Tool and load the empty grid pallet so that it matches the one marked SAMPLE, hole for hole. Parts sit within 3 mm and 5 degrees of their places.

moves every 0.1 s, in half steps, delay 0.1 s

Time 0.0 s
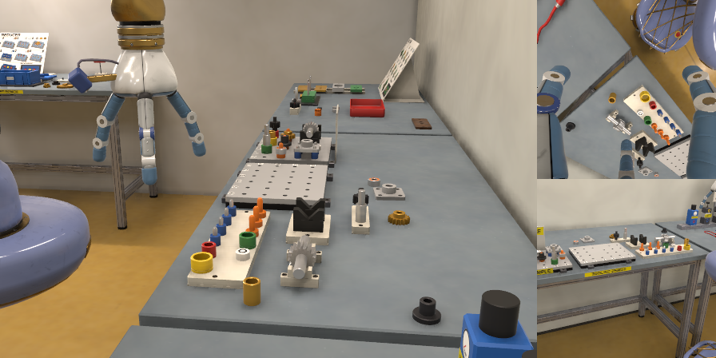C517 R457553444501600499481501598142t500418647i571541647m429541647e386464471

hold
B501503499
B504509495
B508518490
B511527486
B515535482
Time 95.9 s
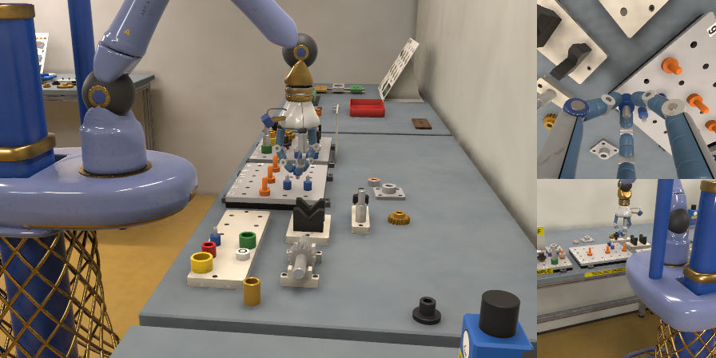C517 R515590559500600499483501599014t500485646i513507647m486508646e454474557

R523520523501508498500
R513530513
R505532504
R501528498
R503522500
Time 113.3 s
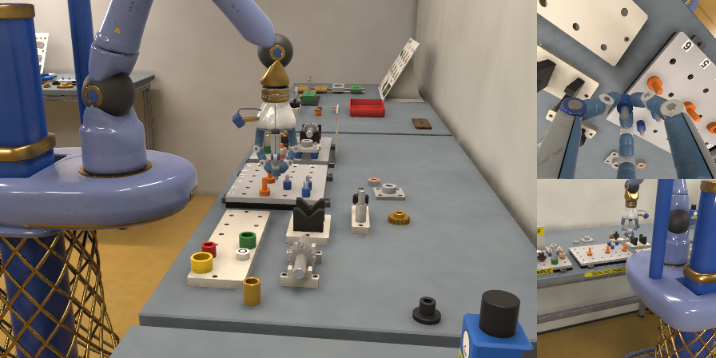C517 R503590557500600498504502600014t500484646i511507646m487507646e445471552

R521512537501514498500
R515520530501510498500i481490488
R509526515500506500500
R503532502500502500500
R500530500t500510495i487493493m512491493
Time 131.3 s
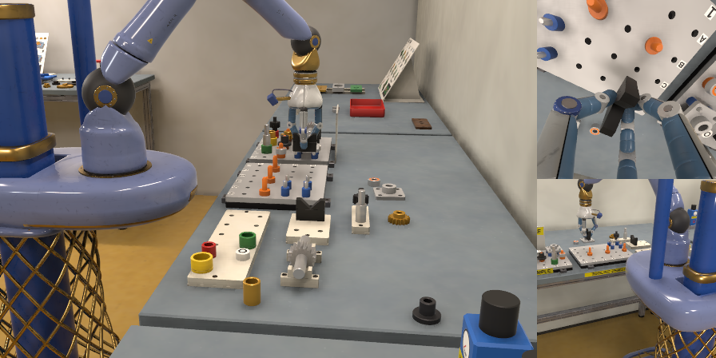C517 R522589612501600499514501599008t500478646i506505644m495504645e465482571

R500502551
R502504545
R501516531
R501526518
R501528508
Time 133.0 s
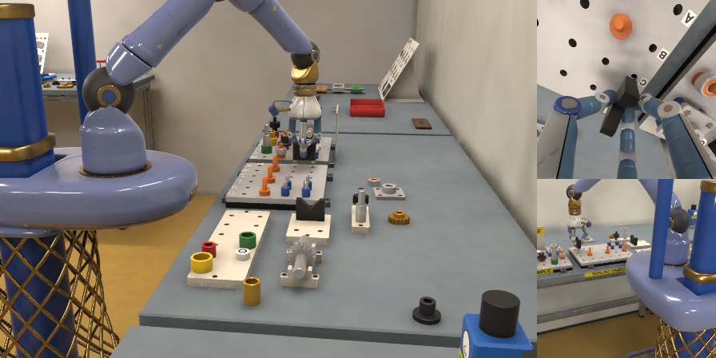C517 R522599625500600498514502599008t500478646i506505644m496505645e472490581

R501510506497500500500
R501508506497500500500
hold
R499502502499500502500
hold
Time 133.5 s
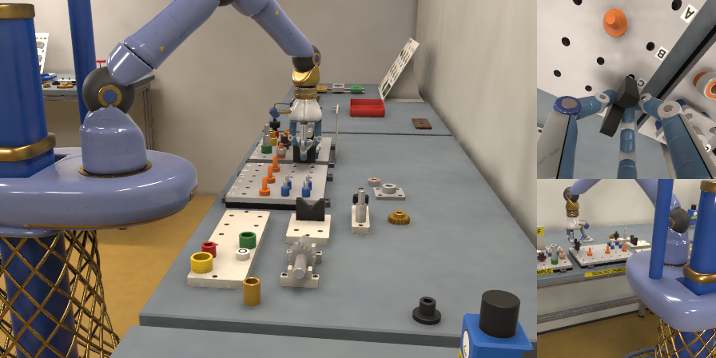C517 R522601626499600495515505599008t500478646i506505644m496505645e473492583

hold
hold
hold
R500502503
R499504504
R499506502
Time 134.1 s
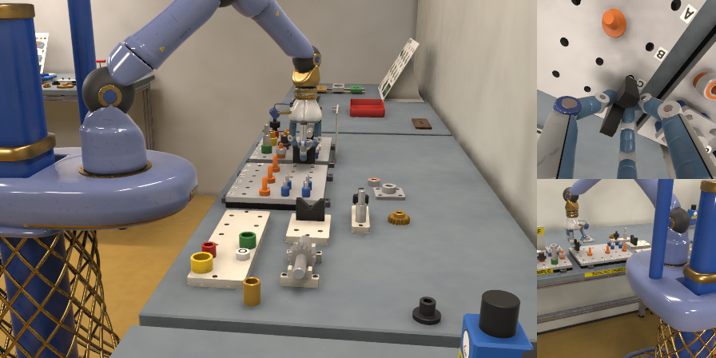C517 R522601626499600495514505599008t500478646i506505644m496505645e474493583

R500506500
R500508500
R499510502
R499508502
R499506502
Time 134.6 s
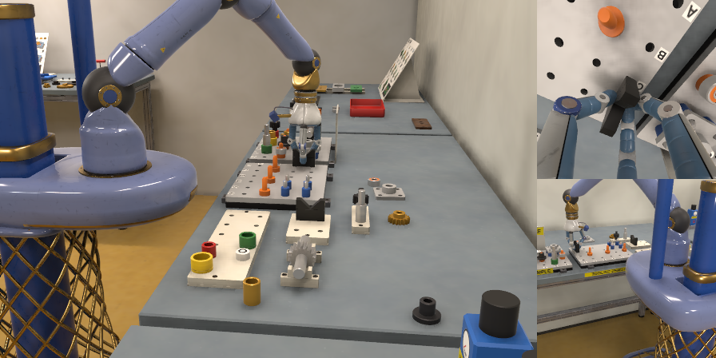C517 R522604626499600495514505599008t500478646i506504644m496504645e474494584

R499506502
R500506500
hold
R500500500
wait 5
Rt500515493i486491490m516489488
Rt500505498i495497497m506496497
Rt500499500i501500500m499500500
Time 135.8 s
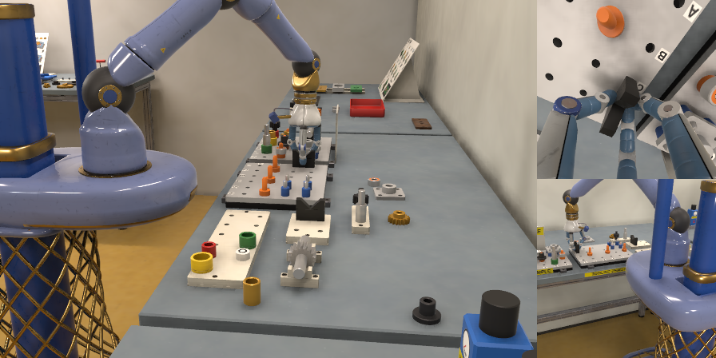C517 R522604626499600495514505599008t500478646i506504644m496504645e474494584

Rt500499500i501501500m499501500
Rt500499500i501501500m498501500
Rt500498500i502501500
Rt500495500i506503500m494503500
Rt500487500i515508501m483509500
Ri517509501m479510500
Rt500493501i514507502m484508501
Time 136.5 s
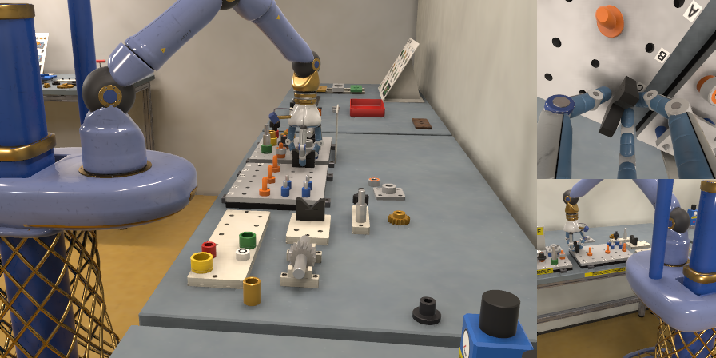C517 R522604627499600495514505599031t500467646i516510645m485510646e474494584

Rt500500501i508504501
Rt500503500
Rt500505499
Rm499500500
Rt500502500
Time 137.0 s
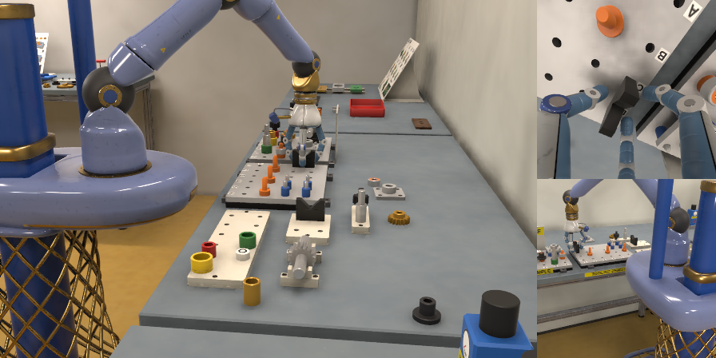C517 R522604627499600495514505599048t500467646i527516646m473516647e474494584

hold
hold
R500490500
R498482499
R498474499
R498468499
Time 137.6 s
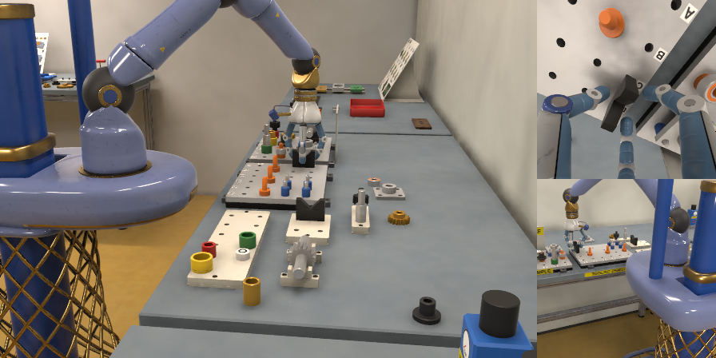C517 R522602626499600495515505599048t500468647i527516646m472516647e474493584

R498464499
R498462496t500497500i503502500m497501500
R501464483t500496500i504502500m497502500
R500472467m497502500
R499484453
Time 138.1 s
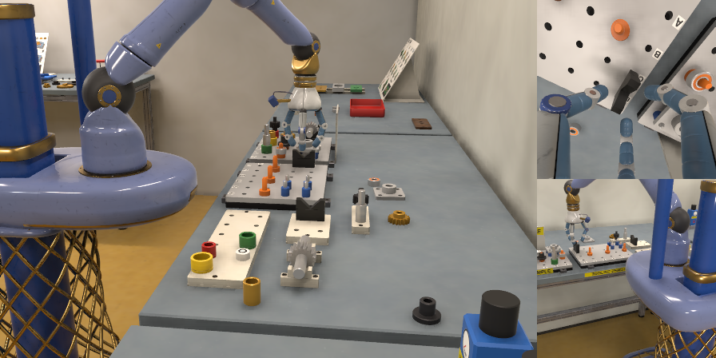C517 R522592624499600495514505599054t500465647i530517646m470517647e470489581

R499494446500500500500
R499498440
R497498436500500500500
R497498436
R498498435500500500500
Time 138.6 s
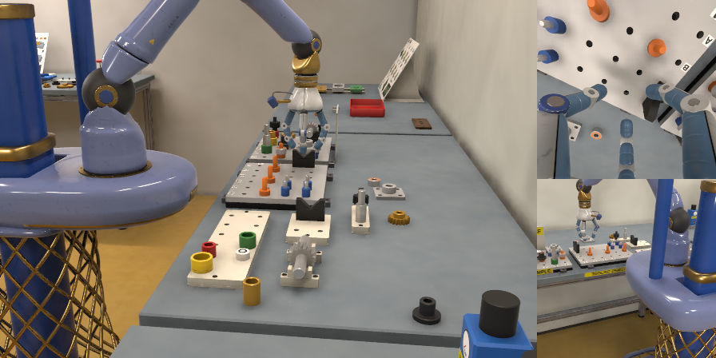C517 R521591608499600496514505599056t500464647i531518646m469518647e467484573

R498498432
R496498428501500498500
R496500425
R500500423502500501500
R501502424
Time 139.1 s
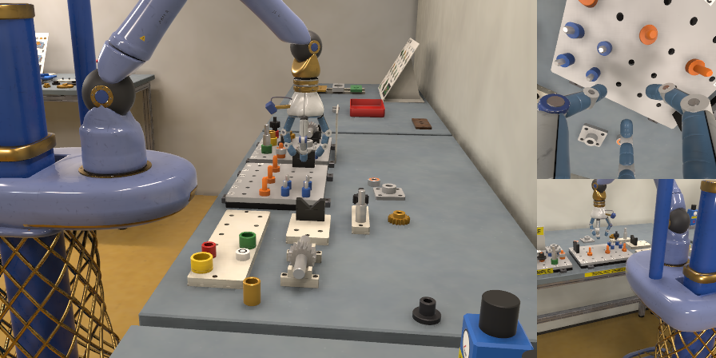C517 R521591589500600497514503599056t500464647i531518646m469518647e462479564

R502500427500500500500
R499500430
R496502431
R498502432500500500500
R499500433
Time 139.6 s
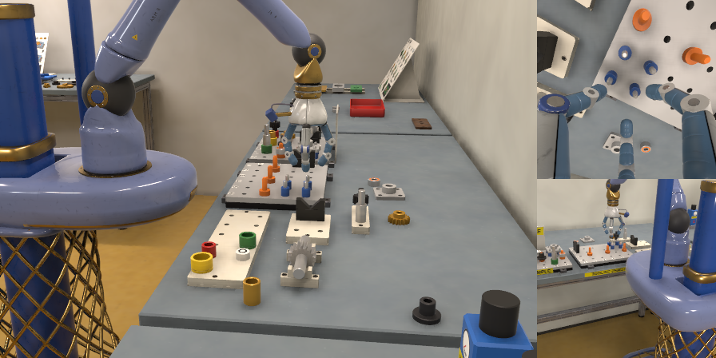C517 R521591569500600497514502599056t500464647i531518646m469518647e460478556

R501498434
R501498434500500500500
R501500437
R502500440
R501500444501500498500
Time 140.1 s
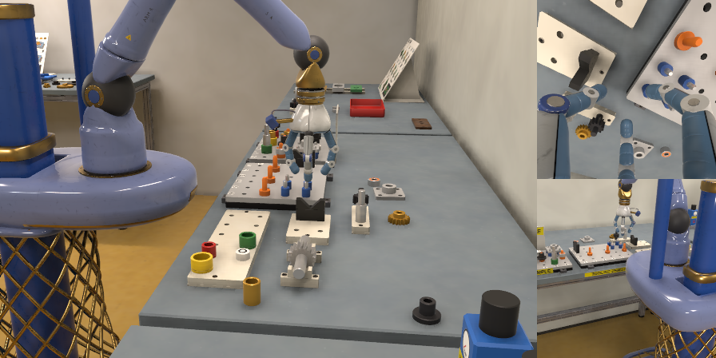C517 R521591552500600498514502599056t500464647i531518646m469518647e458478548

R498500448
R497500452
R498500458
R499504463
R499508469
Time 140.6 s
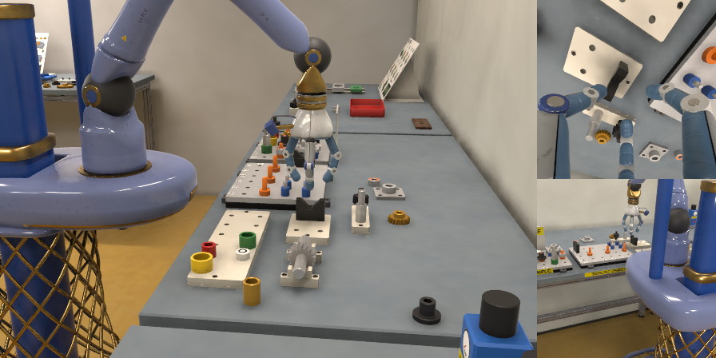C517 R521591539501600499514501599056t500464647i531518646m469518647e457478543

R498512483
R498516496
R500512500
hold
hold
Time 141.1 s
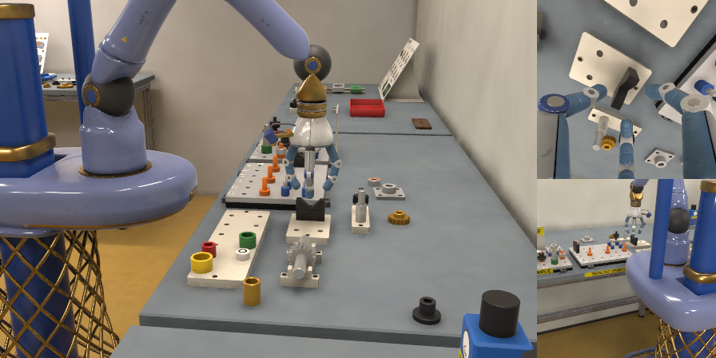C517 R521594536501600499514501599056t500464647i531518646m469518647e458480541

hold
R499502502
R497508500
R498510499
R500510497
R500510497
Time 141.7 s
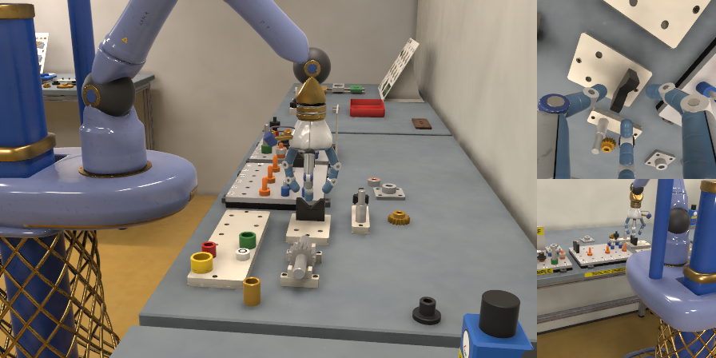C517 R520596536501600499514501599056t500464647i531518646m469518647e459480540

R498510499
R500510500
R500510500
R500512500
R499512502
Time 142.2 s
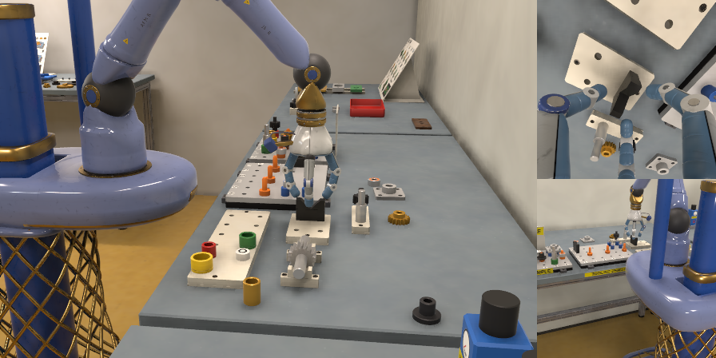C517 R520599535501600499514501599056t500464647i531518646m469518647e460481540

R499510502
R499510502
R500512500
R500512500
R500510500
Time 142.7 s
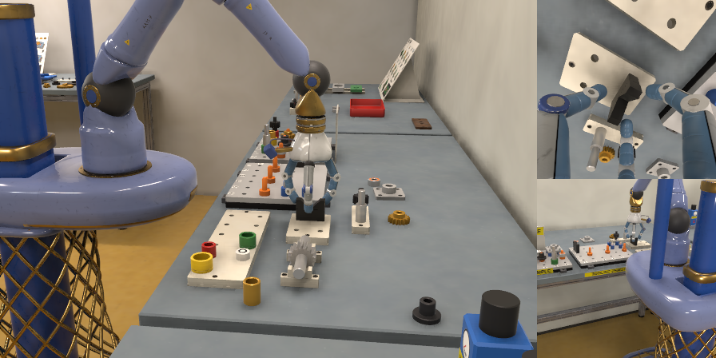C517 R520602536501600499514501599056t500464647i531518646m469518647e462483539

R500510500500498500500
R500512500
R500512500
R500510500
R499510502
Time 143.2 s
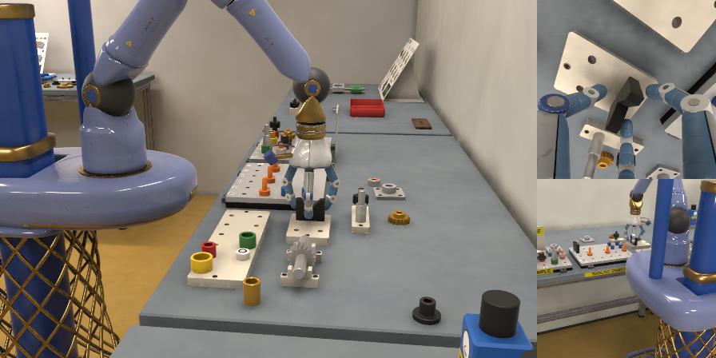C517 R520606536501600499513501599056t500464647i531518646m469518647e464484539

R499510502
hold
hold
hold
Rt500505500i496498500m505497500
hold
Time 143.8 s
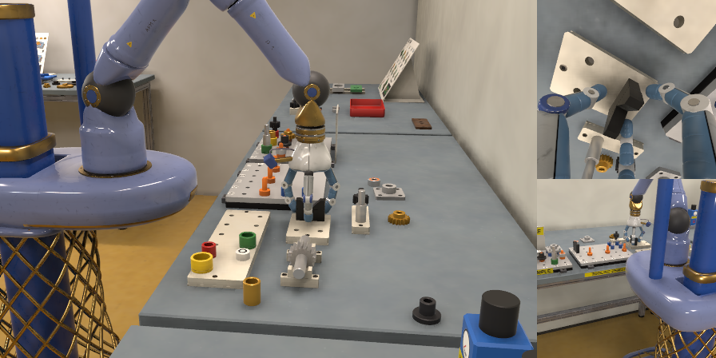C517 R520607536501600499513501599056t500464647i531518646m469518647e464485539

Rt500505500i496498500
Rt500505500i496498500m505497500
Rt500505500i496498500m505497500
Rt500505500i496498500m505497500
Rt500505500i496498500m505497500
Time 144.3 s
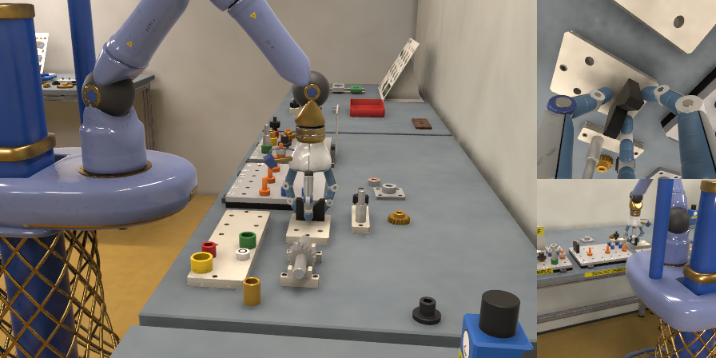C517 R520607536501600499513501599040t500472647i525515646m477514647e464485539

Rt500505500i496498500m505497500
Rt500505500i496498500m505497500
Rt500505500i496498500m505497500
Rt500505500i496497500m505497500
Rt500505500i496497500m505497499
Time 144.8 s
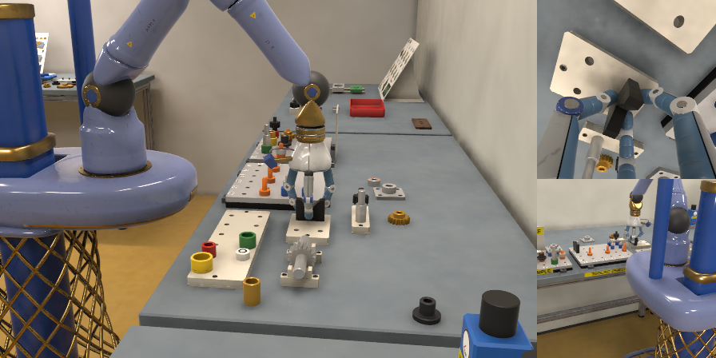C517 R520607536501600499513501599026t500480647i520512646m483510647e464485539

Rt500499500i496497500m500499499
Rt500499499i496497500
Ri495497499
Ri495497500
Ri495497500
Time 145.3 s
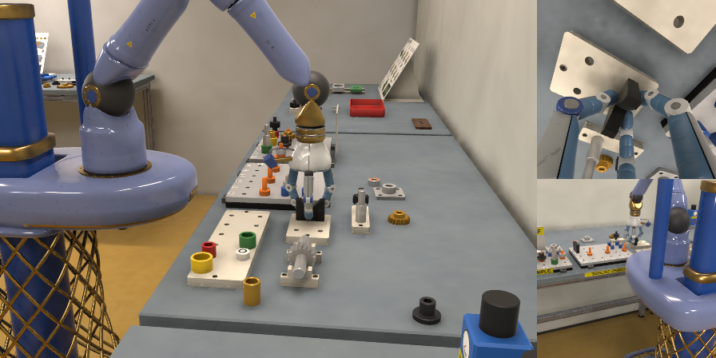C517 R520607536501600499513501599022t500479647i515509647m484509647e464485539

Ri495497500
Ri494496499
Ri494495499
Ri494495499
Rt500501500i494495498
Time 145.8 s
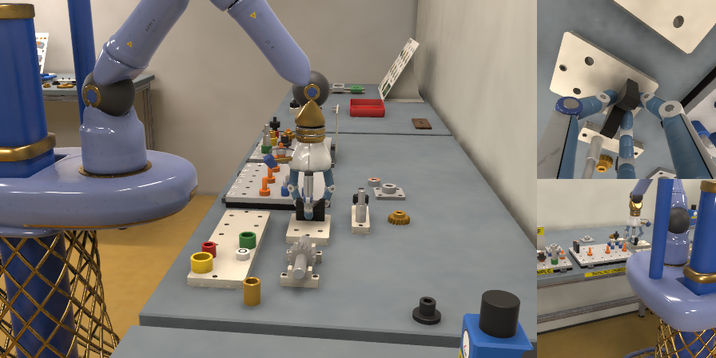C517 R520607536501600499513501599020t500478647i511508648m483509646e464485539

Ri496496498m501500500
Rt500508497i488491492m510495496
Rt500516493i480486485m518490490
Rt500520490i475483480m522487485
Rt500520490i481484484m515489489
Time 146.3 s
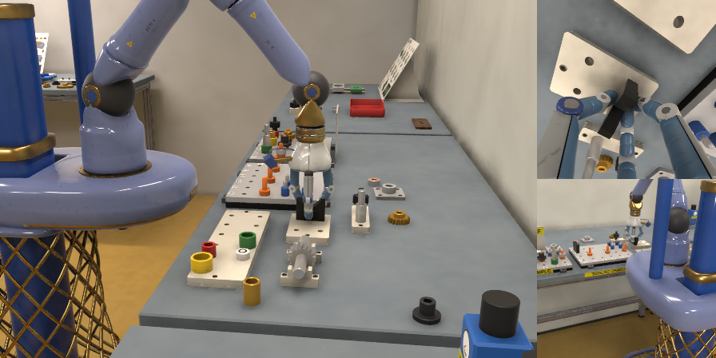C517 R520607536501600499513501599010t500479646i504507645m491507644e464485539

Rt500520490m516489489
Ri482483485
hold
R500496497
R500492497
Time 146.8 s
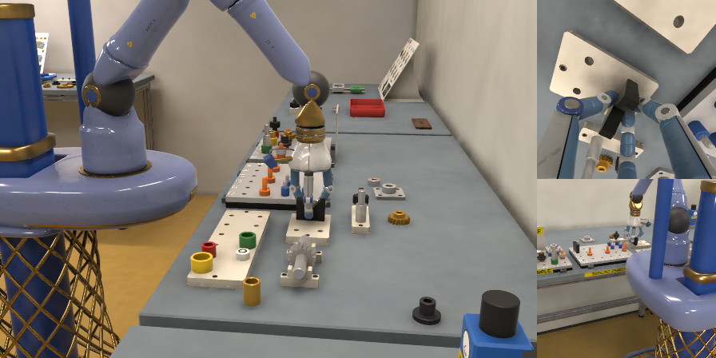C517 R520607536501600499513501599009t500480646i503507646m492507643e464485539

R501488498
R501488498i483482484
R501488498
R500488500
R500488500
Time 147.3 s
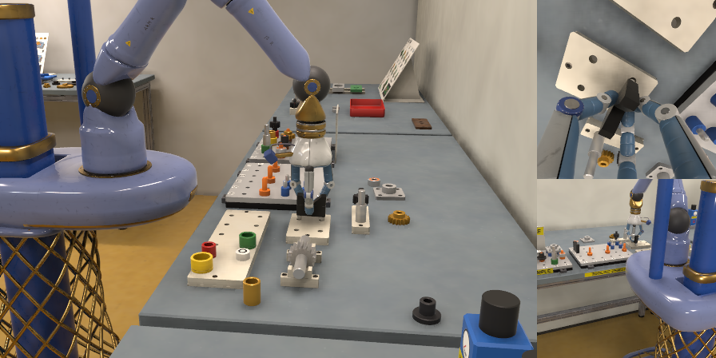C517 R520604536501600499513501599009t500480646i503506646m492507643e463484539

R500490500
Ri484481485
hold
hold
R500490500
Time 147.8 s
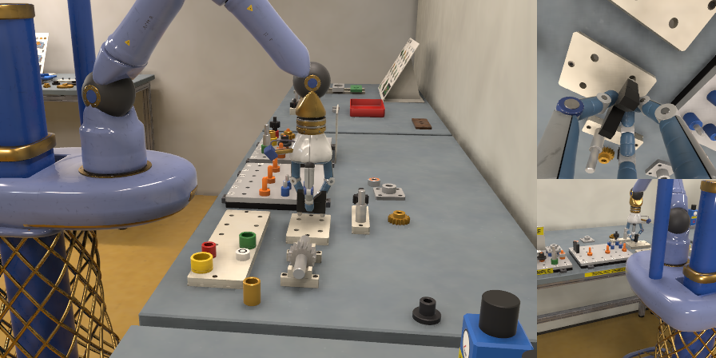C517 R520603536501600499513501599009t500480646i503506646m492507643e462483539

R501480498
R500472500
R499468502i485480485
R500462503
R501460508
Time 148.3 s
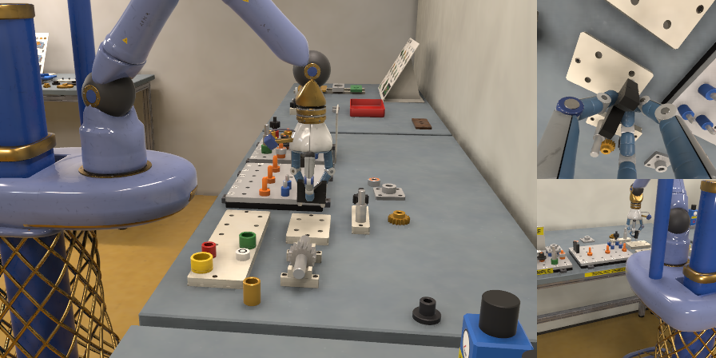C517 R520596536501600499513501599009t500480646i503506646m492506643e459481540

R500470526
R498482544
R498492557
R497496562
R499496563t499520490i486479485
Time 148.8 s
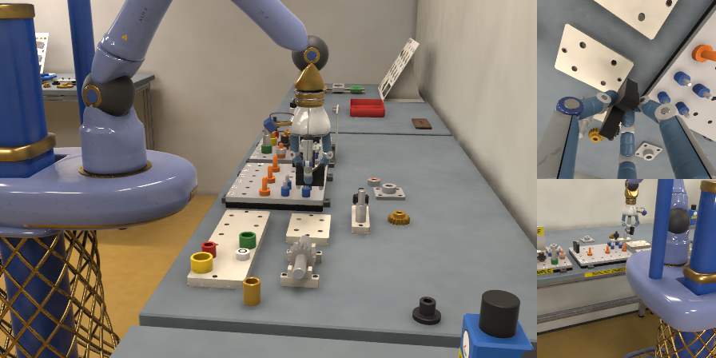C517 R520591546501600499513501599009t500480646i504506646m492506643e456477545

R500496564502500501500
R499498566i480484483
R498500567
R495500567
R495500567
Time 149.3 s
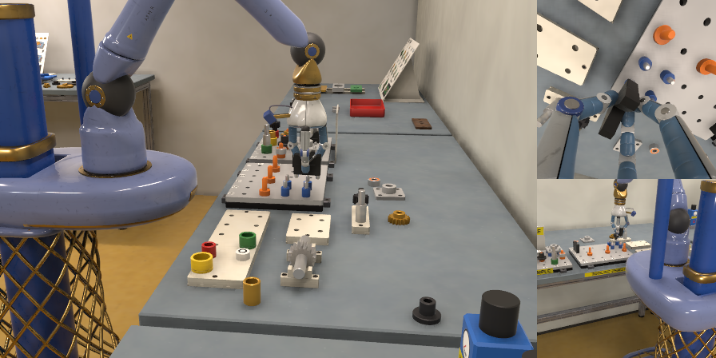C517 R519590564500600499513501599009t500480646i503506646m492506643e457477551

R496502566
R499504566
R500502564
R499500563
R497498562
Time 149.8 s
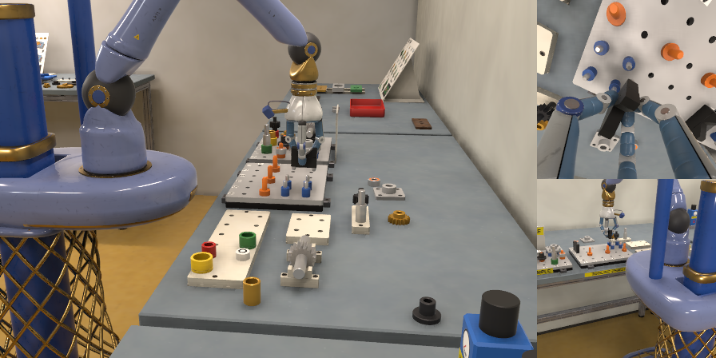C517 R519591582500600499513501599009t500480646i503506646m492506643e459477558

R500498561
R498498557
R496500553
R497508546
R497516536
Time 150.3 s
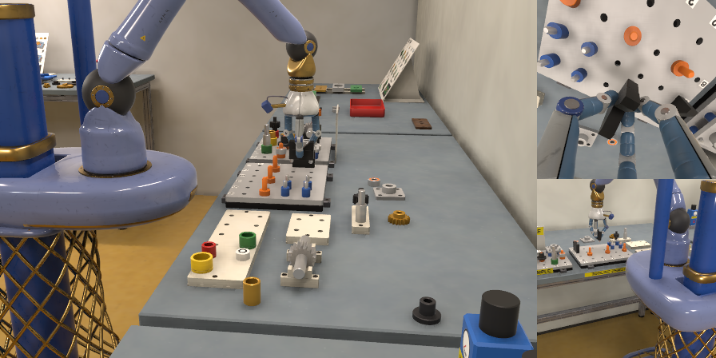C517 R518591598500600499513501599009t500480646i503506646m492506643e462479565

R499524520
R502528507
R502528501
R500524500
R498512499
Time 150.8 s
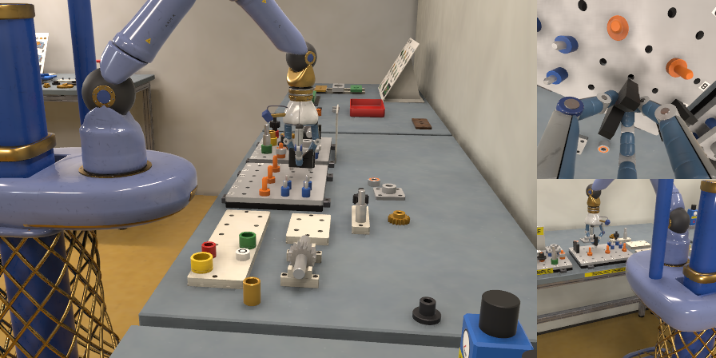C517 R518598601500600499513501599009t500480646i503506646m492506643e466482568

hold
R500500500
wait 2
R500500500498500499500
R500504500496500499500
R502506501494498501500i482483483
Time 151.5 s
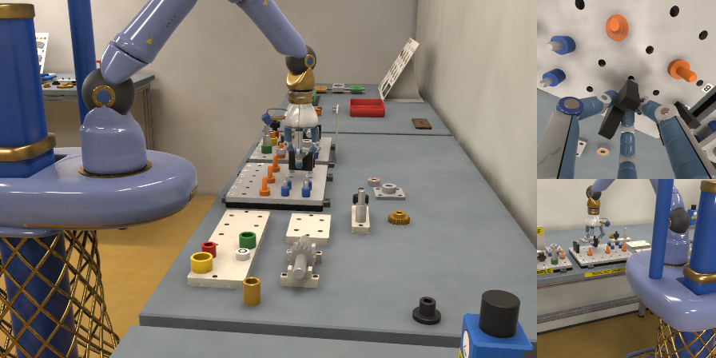C517 R518599601501600499513501599009t500480646i503506645m492506643e466483568

R502506504494496501500
R500506503496496499500
R499506502496498499500
R499504502494498501500
R499504504
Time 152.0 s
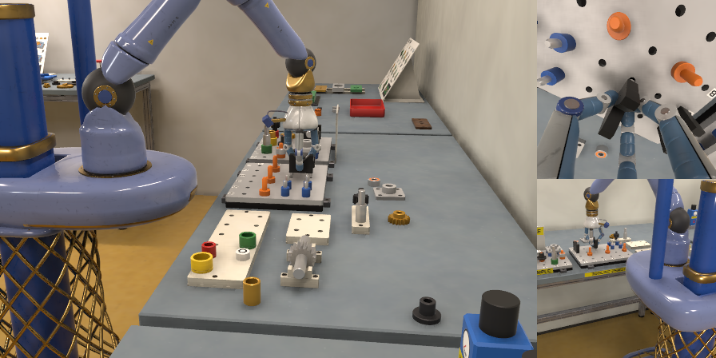C517 R518601602501600494511506599009t500480646i503506645m492506643e468484571

R499502502
R498500499498500499500
hold
hold
hold
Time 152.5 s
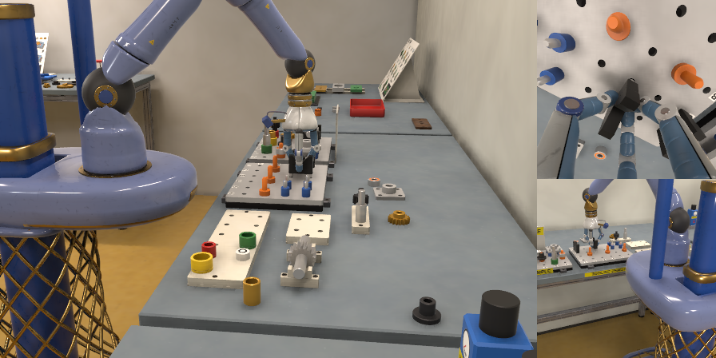C517 R518602602501600492510508599009t500480646i503506645m492506643e468485572

R502502501
R502504501
R500506500
R500508500
R500508500
R502508501
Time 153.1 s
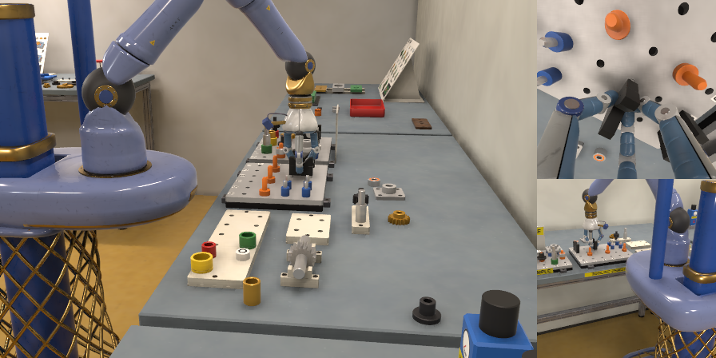C517 R518603602501600492510508599009t500480646i503506645m492506643e469485573

R500506500
R500506500i482482483
R500506500
R500506500
hold
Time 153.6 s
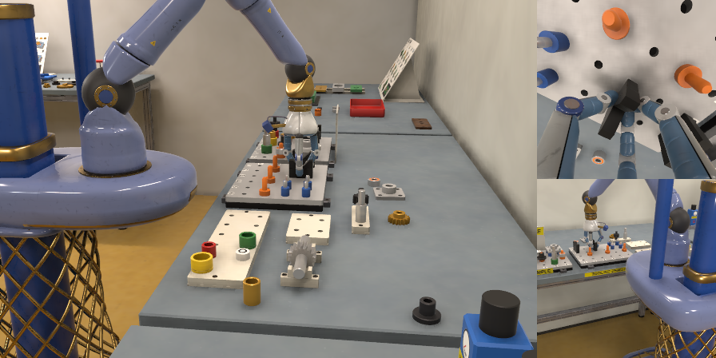C517 R518605602501600492510508599009t500480646i503506645m492506643e470486573

R500500500
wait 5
Rt500511495i489490492m509494494
Rt500501500i499499500m501499500
Rt500499500i501500500m499500500
Rt500499500i501501500m499501500
R501502498t500499499i502501499m498501499
Rt500498499i502501499
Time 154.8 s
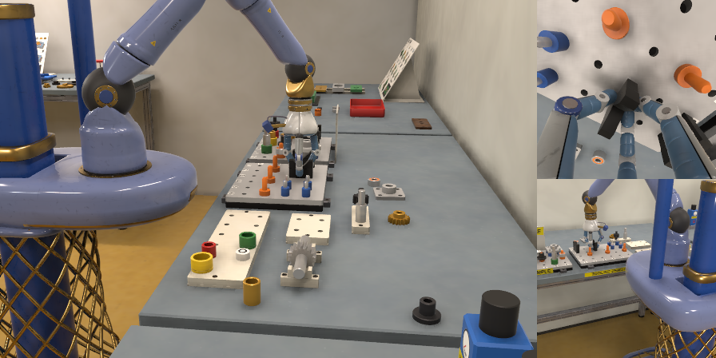C517 R518605602501600492510508599013t500477647i504508646m490507644e469486573

Rt500492500i512505500m491504501
Rt500486500i525510500m485508503
Rt500486501i524510501m482509503
Rt500492500i516506501
Rt500499500
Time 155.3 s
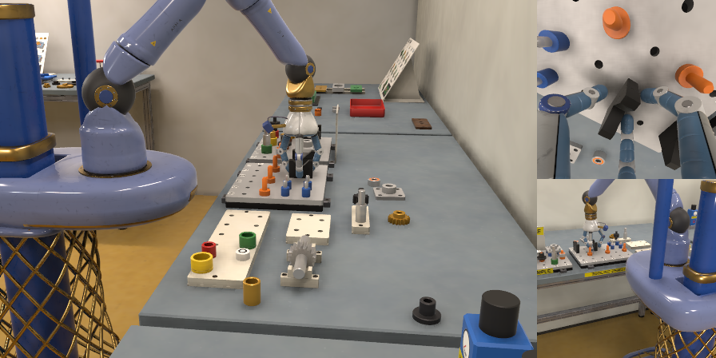C517 R518605602501600492510508599049t500463647i526516646m475515646e470486573

Rt500503500
Rm498501500
hold
hold
R500488500
R500478500
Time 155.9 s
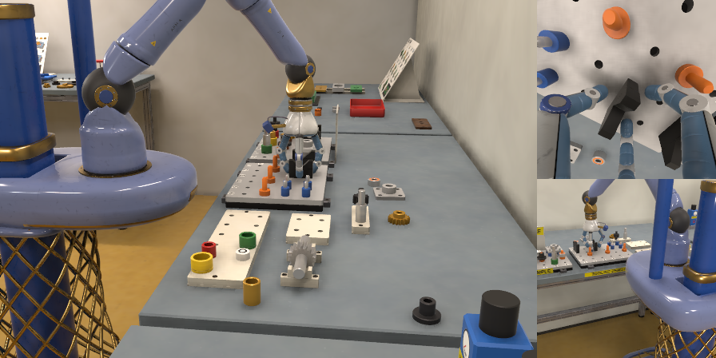C517 R518605602501600492510508599053t500465647i530517646m470518646e470486573

R500474500
R498472499
R498468499
R498464499t500503500i498499500m502499500
R498464493t500505500i496497500m504498500
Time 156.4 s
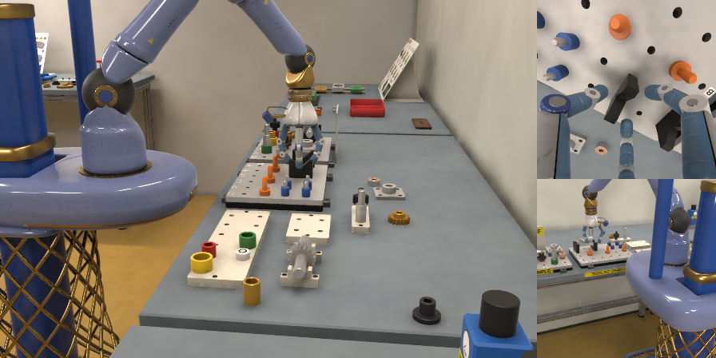C517 R518598602501600492510508599054t500465647i530517646m470518646e466483572

R496466486t500505500
R492478471t500505500i496498500m504497500
R492490458t500503500i497498500m504497500
R490496449502500501500t500505498i494497498m506496498
R485496445502502501500t500501500i499499500m501499500
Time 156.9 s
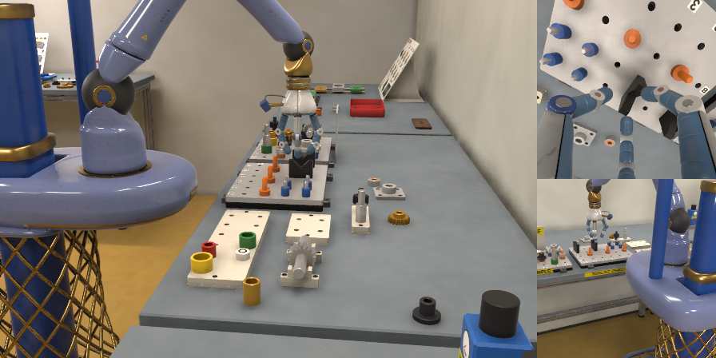C517 R517591596501600492510508599042t500472647i525514646m475515646e461479568

R485498442t500499500
R486498443500502500500t500498501m499501501
R485498442
R483498441500502500500
R482498439502502501500
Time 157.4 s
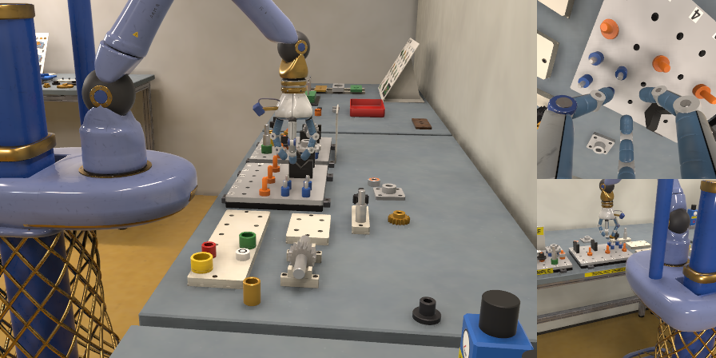C517 R513590581501600493512507599039t500472646i524513646m476514646e455475561

R481498437502502501500
R483498435500502500500
R480500435500502500500
R478500434502502501500
R478500431500502500500
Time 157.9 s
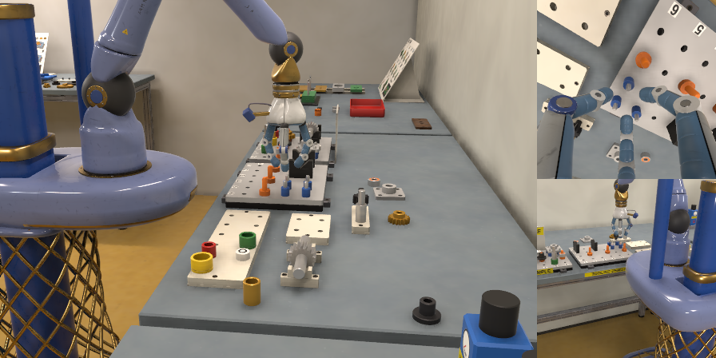C517 R508590564501600495513505599039t500472647i524513646m476514646e449472556

R478502431500504500500
R479502433
R482500432500502500500
R482500432
R479502433502502501500
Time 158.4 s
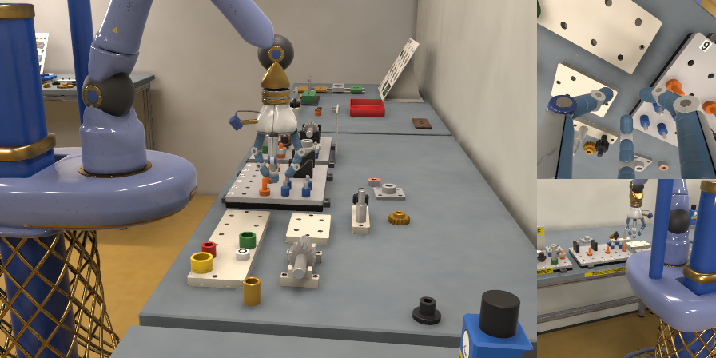C517 R502590545501600496516504599039t500472647i524513646m476514646e444471550

R479502433
R482502432500502500500
R484500436500504500500
R484498436
R484496436500502500500
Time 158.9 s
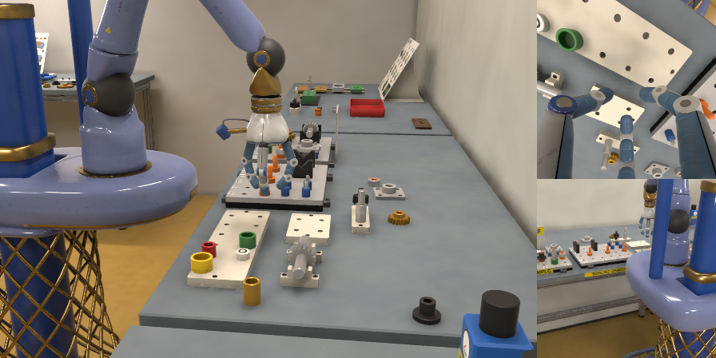C517 R497591527501600497518503598039t500472647i524513646m476514646e442471544

R483496438500502500500
R483498438500502500500
R484500436500502500500
R484502439500502500500
R486500443500502500500
